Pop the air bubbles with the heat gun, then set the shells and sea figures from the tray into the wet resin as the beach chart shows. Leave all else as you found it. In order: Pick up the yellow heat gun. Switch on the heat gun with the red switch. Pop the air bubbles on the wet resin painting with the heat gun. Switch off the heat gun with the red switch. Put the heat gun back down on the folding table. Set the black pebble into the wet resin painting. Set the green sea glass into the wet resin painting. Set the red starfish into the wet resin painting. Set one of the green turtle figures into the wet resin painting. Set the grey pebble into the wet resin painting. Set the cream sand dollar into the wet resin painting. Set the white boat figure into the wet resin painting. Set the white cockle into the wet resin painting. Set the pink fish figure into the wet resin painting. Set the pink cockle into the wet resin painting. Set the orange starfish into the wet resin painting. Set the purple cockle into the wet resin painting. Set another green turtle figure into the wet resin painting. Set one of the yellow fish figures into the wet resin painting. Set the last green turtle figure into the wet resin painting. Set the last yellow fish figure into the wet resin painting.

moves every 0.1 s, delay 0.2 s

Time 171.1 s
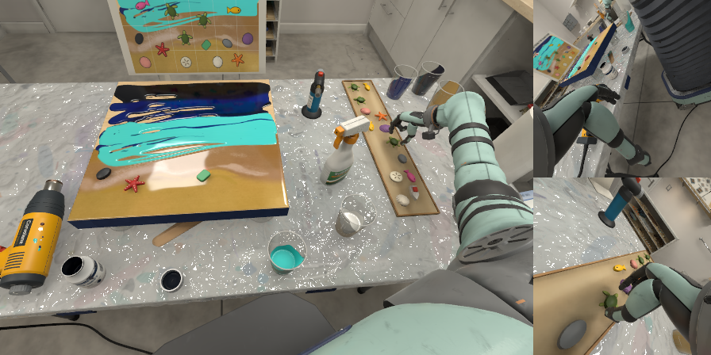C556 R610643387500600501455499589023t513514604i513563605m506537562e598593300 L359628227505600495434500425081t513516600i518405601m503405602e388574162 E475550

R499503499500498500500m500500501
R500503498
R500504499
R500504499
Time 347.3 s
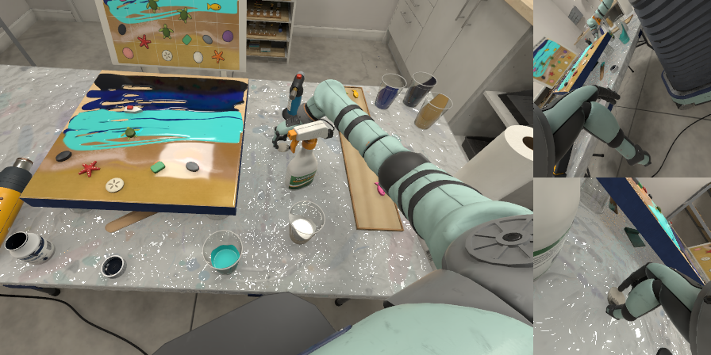C556 R522650379499600500400499501018t513518604i513560605m505536558e569594315 L359628227506600495434500425081t513516600i518405601m503405602e388574161 E475550

R501497499
R501496500
R501495500
R501495499
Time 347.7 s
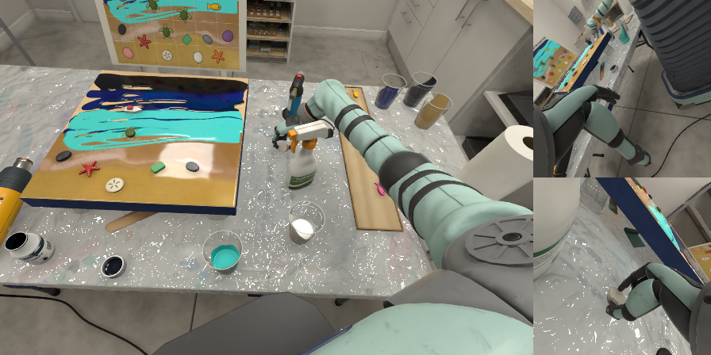C556 R522649379499600500400499500018t513518604i513560605m505536558e570594315 L359628227506600495434500425081t513516600i518405601m503405602e388574161 E475550

R501496499
R501496500
R501495500
R501495499
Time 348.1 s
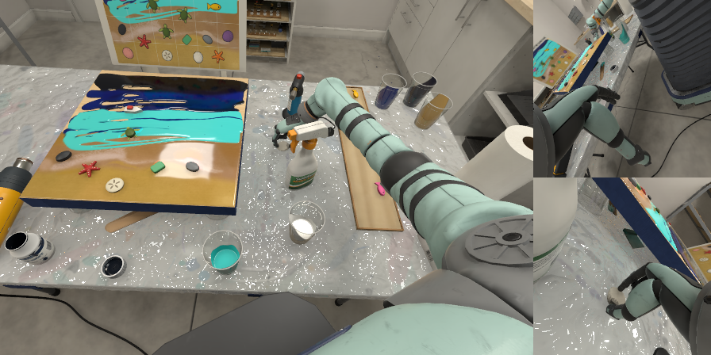C556 R522648379499600500400499501018t513518604i513560605m505536558e570594315 L359628227506600495434500425081t513516600i518405601m503405602e388574161 E475550

R501496499
hold
hold
hold
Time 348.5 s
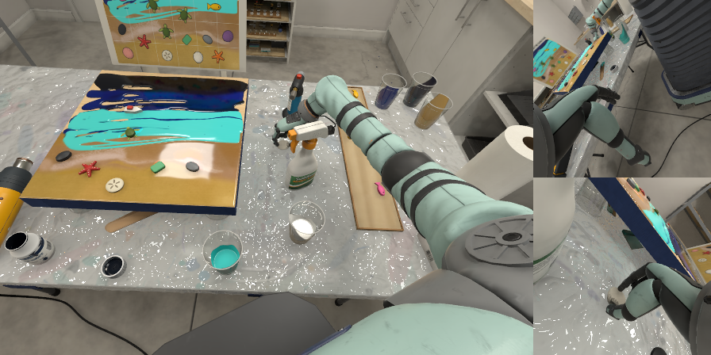C556 R522646379499600500400499500018t513518604i513560605m505536558e571594315 L359628227506600495434500425081t513516600i518405601m503405602e388574161 E475550

R503499499
R505499498
R508499498
R510499499500499501500
R512499500
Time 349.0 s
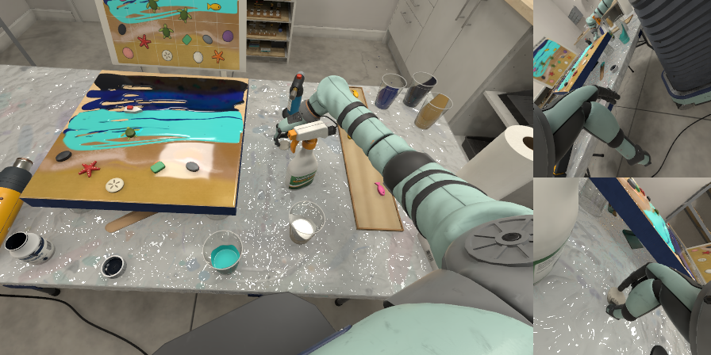C556 R524646379499600500400499501018t513518604i513560605m505536558e572594314 L359628227506600495434500425081t513516600i518405601m503405602e388574161 E475550

R514499500500499500500
R517499499500498500500
R518499499500498500500
R517499499
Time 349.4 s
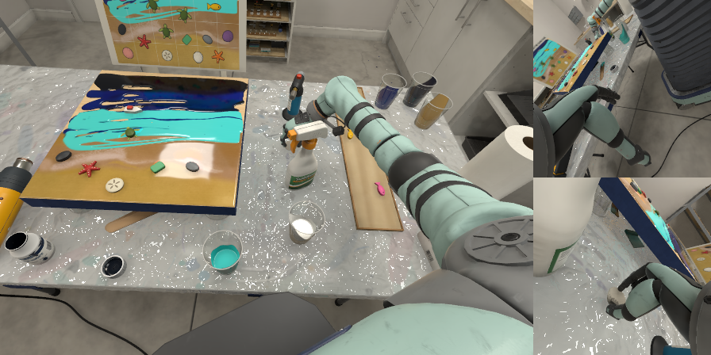C556 R530647379498600500400498498018t513518604i513560605m505536558e575593314 L359628227506600495434500425081t513516600i518405601m503405602e388574161 E475550

R517499499500498500500
R517499499
R517499499500498500500
R517499498t501504500
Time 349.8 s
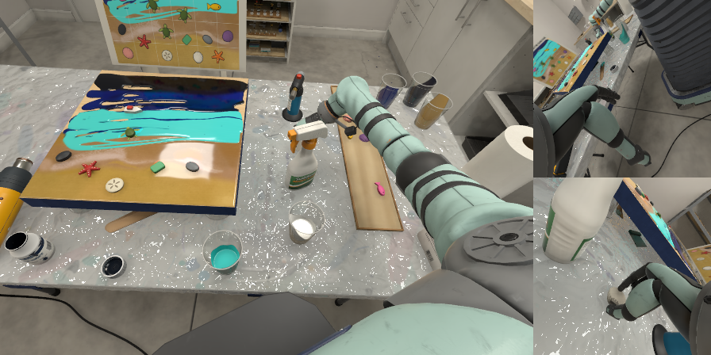C556 R537647379498600500400498496018t513518604i513560605m505536558e578593313 L359628227506600495434500425081t513516600i518405601m503405602e388574161 E475550

R517499496
R517499494
R517499493
R516499492500499500500
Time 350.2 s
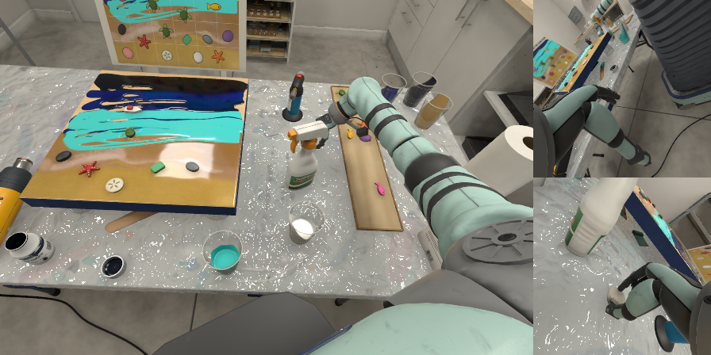C556 R544647377498600500400498495017t514518605i513560605m505536558e582592312 L359628227506600495434500425081t513516600i518405601m503405602e388574161 E475550

R516499492
R516500492500500500500
R515499493
R515499493
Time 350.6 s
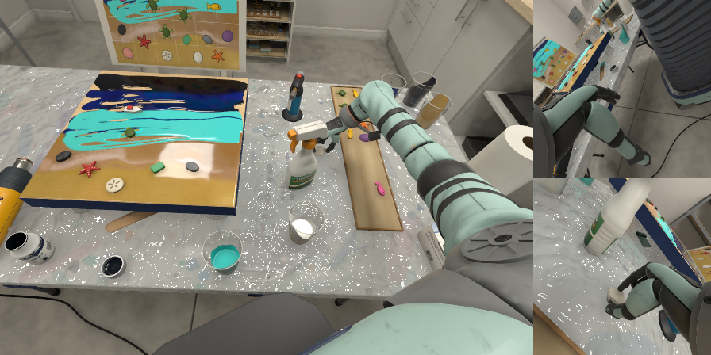C556 R551647374498600500400498494017t514518605i513560605m505536558e587593308 L359628227506600495434500425081t513516600i518405601m503405602e388574161 E475550

R514500493
R512501494
R509502495
R505503498
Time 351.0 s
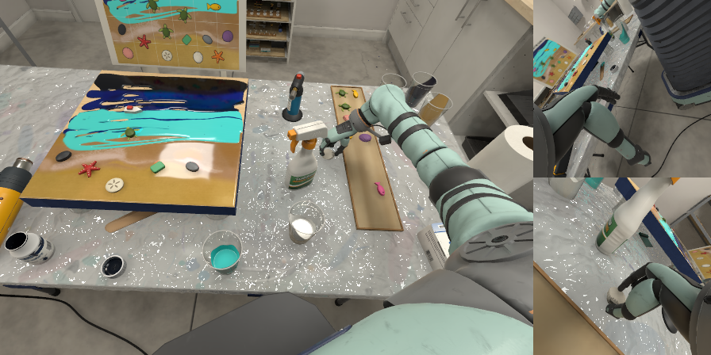C556 R557648372498600500400498494017t514518605i513560605m505536558e591593305 L359628227506600495434500425081t513516600i518405601m503405602e388574161 E475550

R502503499
hold
Rt499504499i500496500
hold
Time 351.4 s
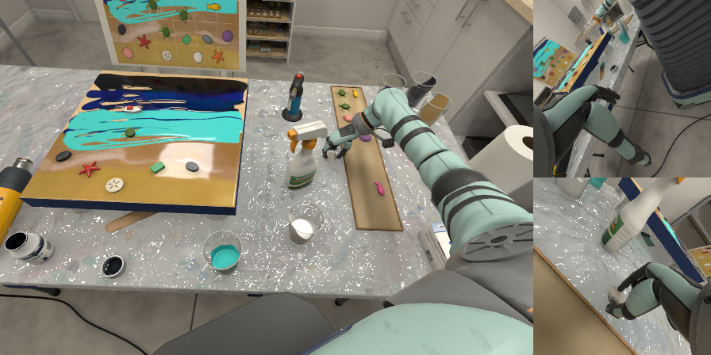C556 R558649371498600500400498494015t514520605i513558605m505536558e591594305 L359628227506600495434500425081t513516600i518405601m503405602e388574161 E475550

Rt499503499
hold
Rt500501500i500499500m500500501
Rt500496500i500503500m500500502
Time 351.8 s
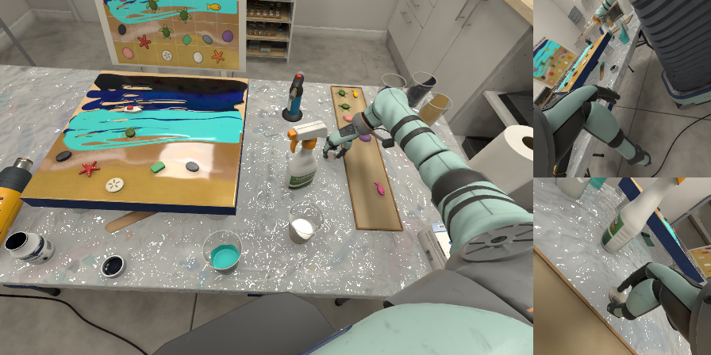C556 R558649371498600500400498494013t513521604i513558605m505536558e591594305 L359628227506600495434500425081t513516600i518405601m503405602e388574162 E475550

Rt500493500i500506500m500501503
Ri500507500m500501503
R500498500m500500503
hold
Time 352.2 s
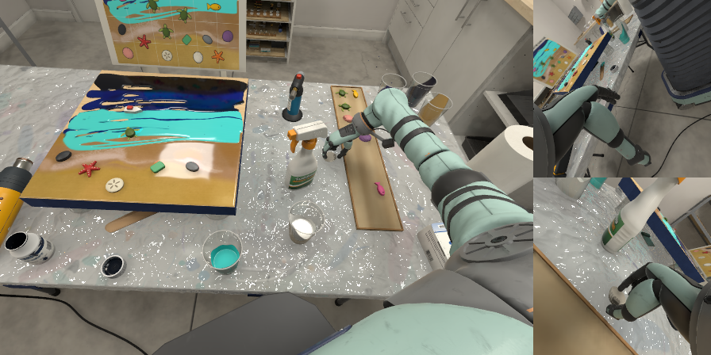C556 R558649371498600500400498494022t513516604i513563605m505537561e591594305 L359628227506600495434500425081t513516600i518405601m503405602e388574161 E475550

R501498499
hold
hold
R500496500500501500500t500497500i500502500
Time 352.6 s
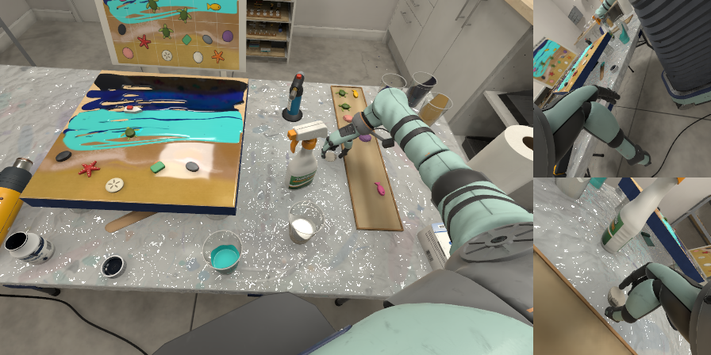C556 R558649371499600500400499494024t513514604i513565605m505536562e591593305 L359628227506600495434500425081t513516600i518405601m503405602e388574161 E475550

R500494500499503500500
R500491499497505500500
R500489499496507500500
R500490500495511501500
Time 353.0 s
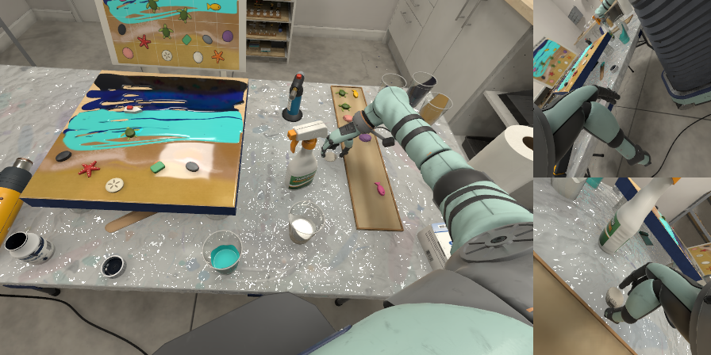C556 R558647371499600498400499498027t513512604i513567605m505536562e592593305 L359628227506600495434500425081t513516600i518405601m503405602e388574161 E475550

R500492501494513502500
R501495501493514503500
R501497501493515503500
R501498501493515503500
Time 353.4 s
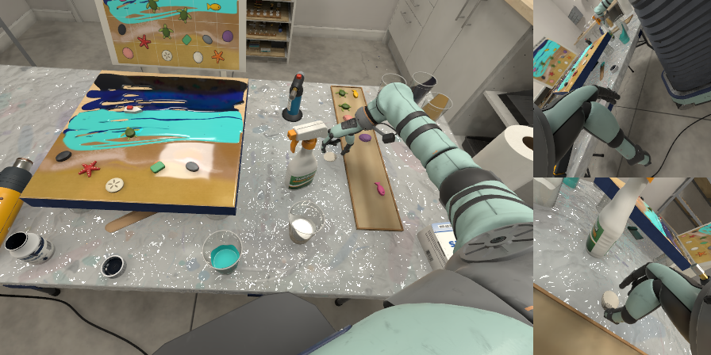C556 R558644371495599489402497517028t513511604i513567605m505536562e594592304 L359628227506600495434500425081t513516600i518405601m503405602e388574161 E475550

R501498500493515503500
R501498500493515504500
R501498500493515504500
R501499500493515503500
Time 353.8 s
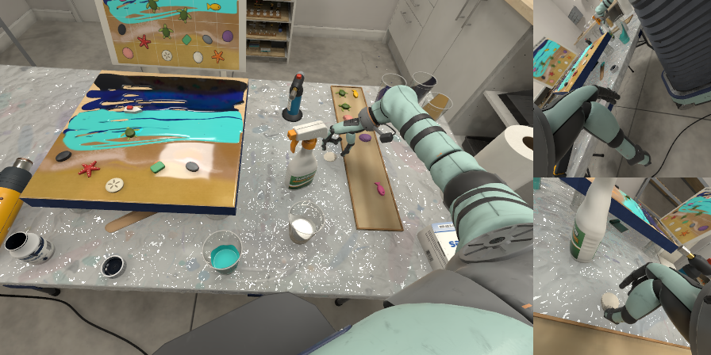C556 R558644372488598481407496537028t513511604i513567605m505536562e595592303 L359628227506600495434500425081t513516600i518405601m503405602e388574161 E475550

R501499500493515503500
R501499500493515504500
R501498500493514504500
R502498499493514504500
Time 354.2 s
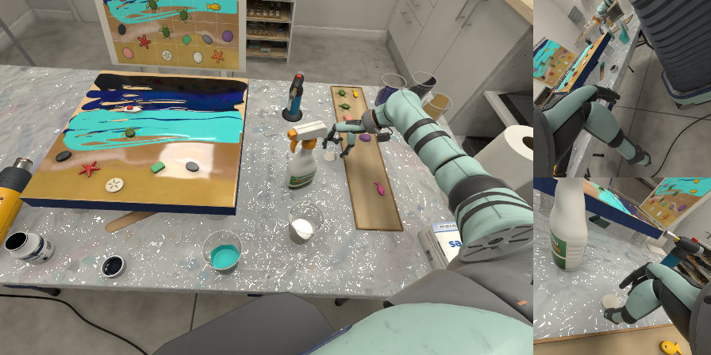C556 R557643372478594475419497558028t513511604i513567605m505536562e597593301 L359628227506600495434500425081t513516600i518405601m503405602e388574161 E475550

R502499499494515504500
R502499499495515506500
R502499499496514508500
R502500499497514509500
